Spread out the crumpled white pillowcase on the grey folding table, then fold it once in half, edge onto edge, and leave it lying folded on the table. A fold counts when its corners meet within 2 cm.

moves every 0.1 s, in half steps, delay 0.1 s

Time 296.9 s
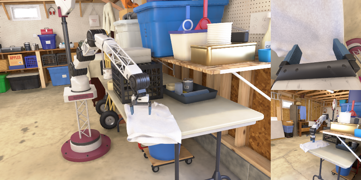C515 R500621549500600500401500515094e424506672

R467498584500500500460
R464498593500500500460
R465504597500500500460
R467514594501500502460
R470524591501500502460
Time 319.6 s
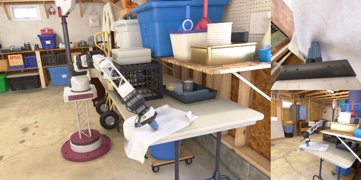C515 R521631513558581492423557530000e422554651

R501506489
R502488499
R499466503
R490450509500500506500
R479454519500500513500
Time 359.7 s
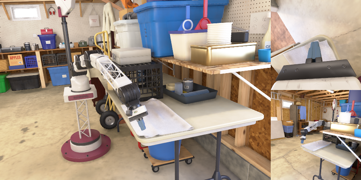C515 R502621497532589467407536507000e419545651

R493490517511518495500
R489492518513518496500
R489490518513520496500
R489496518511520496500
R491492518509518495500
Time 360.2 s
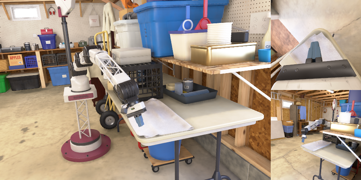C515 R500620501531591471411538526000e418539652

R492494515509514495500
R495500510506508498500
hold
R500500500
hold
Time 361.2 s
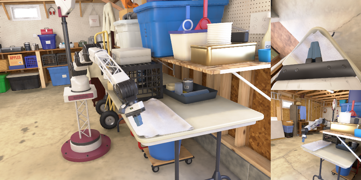C515 R499620502530591472412538529000e417536653

R498516480489482504500
R496518480489482505500
R496516480489480505500e499516490
R498516482489480504500e499514490
R498518486490486503500e498518492
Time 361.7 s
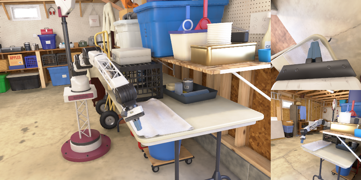C515 R498625497532589468407536507000e417543650

R499516490492490502500
R500520494496494501500
R499526498
R500526500
R500524500
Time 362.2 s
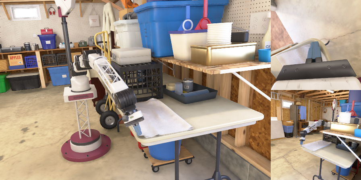C515 R498630495533588466406535501000e417548649

R500516500
R503512501
R509512501
R517512501
R521512502
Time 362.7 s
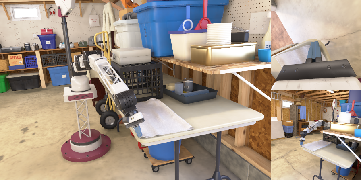C515 R499631495533588466406535501000e417549649

R521512502
R520512502
R519512500
R513512500
hold
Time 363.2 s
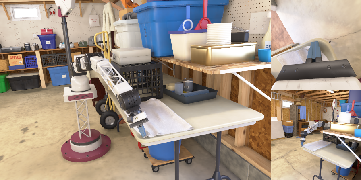C515 R503631495533588466406535501000e420553649

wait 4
R503512501
R503506501
R501492502
R499478503
R495466506500502500500
R494468508504506499500
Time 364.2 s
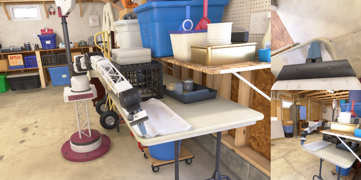C515 R503627496532588466406535501000e419549650

R493474511508512498500
R492482513511516496500
R493486517511518495500
R491486519511518495500
R491482519511518496500
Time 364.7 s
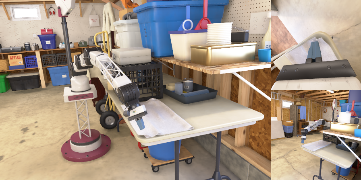C515 R501622500532590469409538518000e418541652

R491490518511518496500
R494488514511516496500
R495492512508512498500
R497498505504506499500
R498498501
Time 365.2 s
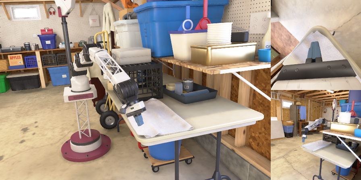C515 R500619503530591473413538532000e418536653

hold
hold
R500500500502508499500
R500498500505516496510
R499498498506522494508
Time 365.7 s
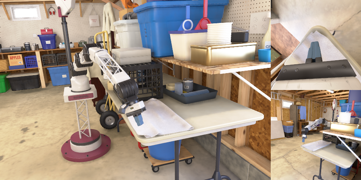C515 R500619503530591473416539538000e417536653

R499498496508530493509
R499498498510534493500
R499496498510534491507
R499496496510534491500
R499498496510534493503
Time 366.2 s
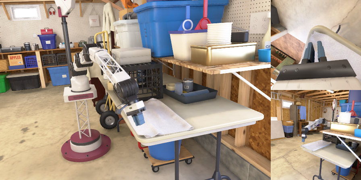C515 R499618502529592472435540564013e418536653

R497498499510534493500
R497498499510534493504
R499498498510534491500
R501500497510534491504
R501498496510534493500
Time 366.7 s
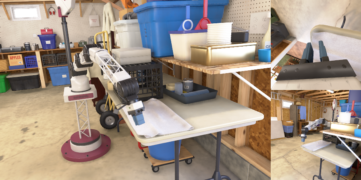C515 R499618502527592471462537585024e418537653

R501500496510534493504
R501500496510534493500
R501498497510534491500
R503500497510532491500
R503500495508530491500
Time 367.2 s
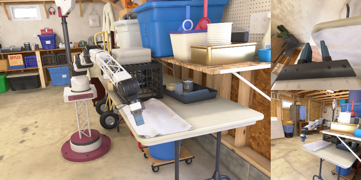C515 R499618501525593472494530595028e419540652

R503502497507528489500
R505500496509526489504
R505504494509526489500
R503506495509528489505
R503504497507528489500
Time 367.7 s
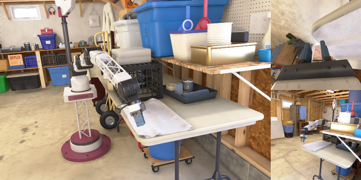C515 R500619500527592473522522595028e419543651

R505502496507526489506
R507502496509526489500
R505504494509528489500
R505504494507528489500
R506506494507526489500
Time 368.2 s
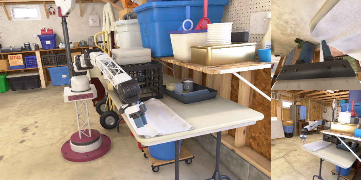C515 R502619498530591472547511587034e419546651

R507508496508526487500
R505508496508528487503
R505504494509528489500
R506504494509526489505
R506504494507526489500
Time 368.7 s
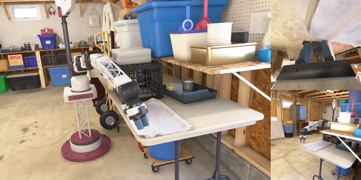C515 R503621497533590472568498573039e419550650

R506504494507526489500
R505506496508522491500
R503504497505516494500
R502500499501508496500
R500500500501502497500
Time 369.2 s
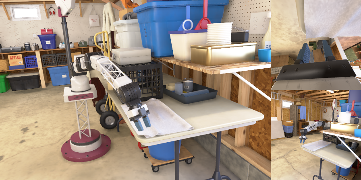C515 R504622496534589470579490560039e419551649

hold
hold
R500512500
R502524499
R502532499
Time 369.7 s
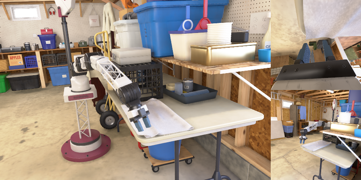C515 R505624496534589471579489560039e419553649

R500528500
R500528500
R500528500
R500518500
R501506502500500500506
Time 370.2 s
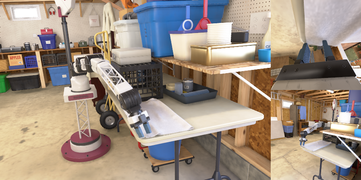C515 R505630496534589470579489560039e420556648

R507508502
R512506505500500500511
R514506506
R516506505500500500514
R516506503
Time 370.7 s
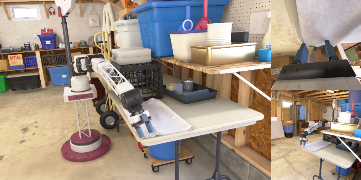C515 R507630497533589470579490560057e421556649

R516508503502500499505
R514506506
R514506506501500497506
R516506505
R514508504500500500505
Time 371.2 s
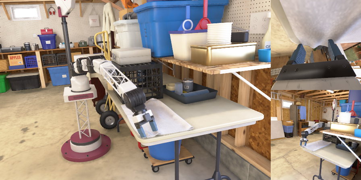C515 R511630498534589470580490560068e423558650

R516506503
R514506504
R512506505
R509506501
R506506500
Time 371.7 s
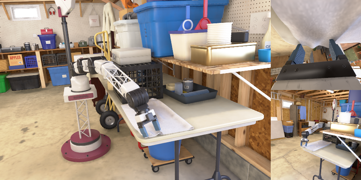C515 R514630499533589470580491560073e425561650

hold
hold
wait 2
R500494500
R498480501
R496470501
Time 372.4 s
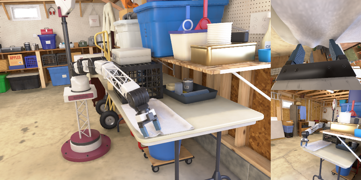C515 R514628499533589470580490560073e425560650

R496466501
R496468501
R498472501
R498484501
hold
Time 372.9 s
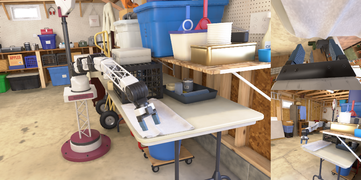C515 R513621499534589470580490560073e424555651

hold
hold
R487506492497502503487
R471514482496504508468
R459518477493506511500
R457520476491508511460
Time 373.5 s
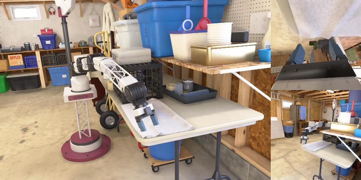C515 R509623496530590468581494558067e423556650

R462520478493506511471
R472522484494506508500
R485520492
R493520498
R497522499
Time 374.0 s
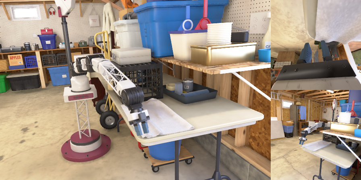C515 R501628492522590462584503554030e421557649

R502520499
R502512499
R500508500
hold
R500508500501500502492
hold
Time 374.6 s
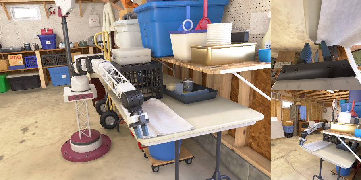C515 R501631492522590462584502554030e421558649

hold
hold
R500506500498500501493
hold
hold
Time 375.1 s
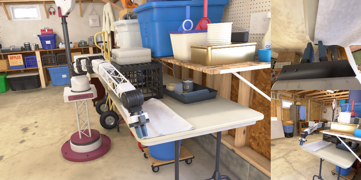C515 R501631492522590462584503554016e421558649

hold
R500508500501500502493
R500506500
R500506500500500500500
hold
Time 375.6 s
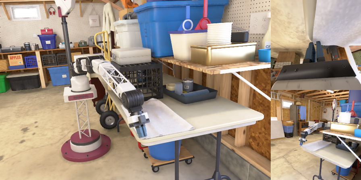C515 R501631492522590462584503554008e421558649

R500506500500500500492
hold
hold
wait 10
R500486500500500500510
R498468501500498500519
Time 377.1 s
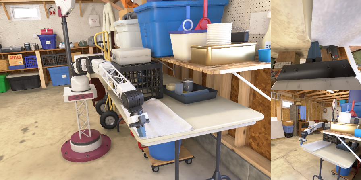C515 R501631492522590462584503554000e421558649

R499456503499496503500
R498462507499494504517
R498474507498484507500
R497486505495474510500
R497498505493468513500
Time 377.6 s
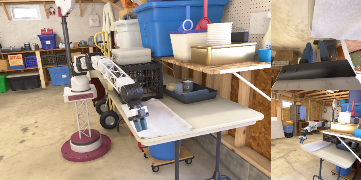C515 R501622493522590463578507562021e421551650

R499496504493468513504
R497496505495468512500
R497496505496468514500
R497496505494466514500
R498498507493466513504
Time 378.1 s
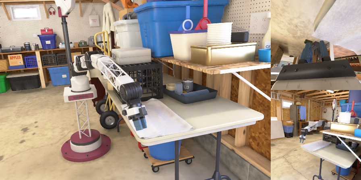C515 R500621495522591465554519582025e420549650

R497498505493468513500
R497500505494468514500
R498500507494468514500
R496498508495468512504
R496498508495468512500
